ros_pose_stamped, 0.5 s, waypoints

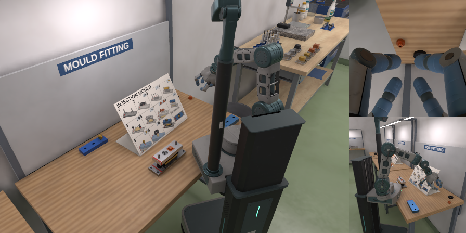R 526 4 1026, 52 21 -83, 20 91 35, 34, tips 0 -27 158, 27 0 157, 0 26 157, -26 0 157. Base. Camera -793 530 1819, 78 -21 -59, -26 -97 -1
pose: {position: {x: 0.5255, y: 0.0039, z: 1.0264}, orientation: {x: 0.146, y: 0.945, z: 0.148, w: 0.251}}
gripper: {position: 0.0337}
thumb: {thumb_x: 0.0000, thumb_y: -0.0269, thumb_z: 0.1575}
index: {index_x: 0.0267, index_y: 0.0000, index_z: 0.1571}
middle: {middle_x: 0.0000, middle_y: 0.0258, middle_z: 0.1570}
ring: {ring_x: -0.0261, ring_y: 0.0000, ring_z: 0.1571}
base: {forward: 0.0000, left: 0.0000, turn_left: 0.000}

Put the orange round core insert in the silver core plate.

pose: {position: {x: 0.6239, y: 0.0211, z: 0.9618}, orientation: {x: 0.103, y: 0.944, z: 0.133, w: 0.284}}
gripper: {position: 0.0338}
thumb: {thumb_x: 0.0000, thumb_y: -0.0268, thumb_z: 0.1575}
index: {index_x: 0.0268, index_y: 0.0000, index_z: 0.1571}
middle: {middle_x: 0.0000, middle_y: 0.0253, middle_z: 0.1571}
ring: {ring_x: -0.0263, ring_y: 0.0000, ring_z: 0.1572}
base: {forward: 0.0000, left: 0.0000, turn_left: 0.001}
